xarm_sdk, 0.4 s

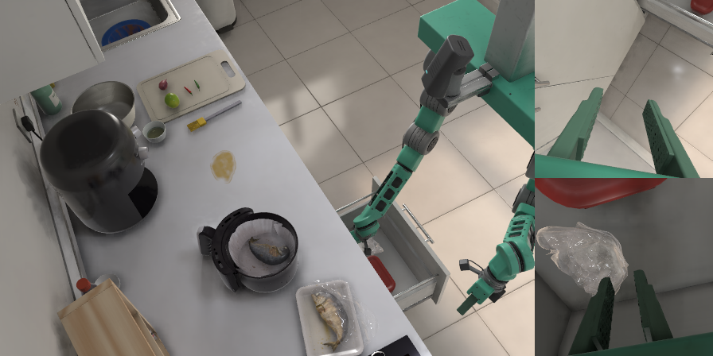R 366 -157 239, 0 -21 -98, 100 -1 0, 26. L 355 394 754, 42 0 -91, -88 -26 -41, 50. Base. Camera 947 738 2280, -16 -56 -82, -89 43 -12
right.set_servo_cartesian([365.8, -157.4, 238.8, 179.8, 11.9, 89.5])
right.set_gripper_position(209)
left.set_servo_cartesian([355.5, 394.0, 753.6, -155.7, -6.2, -76.5])
left.set_gripper_position(411)
base.move(0.0, 0.0, 0.0)

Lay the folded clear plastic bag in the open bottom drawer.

right.set_servo_cartesian([330.4, -157.1, 269.6, 179.8, 11.8, 89.6])
left.set_servo_cartesian([356.1, 394.2, 753.9, -155.6, -6.1, -76.5])
base.move(0.1, -0.2, 0.0)
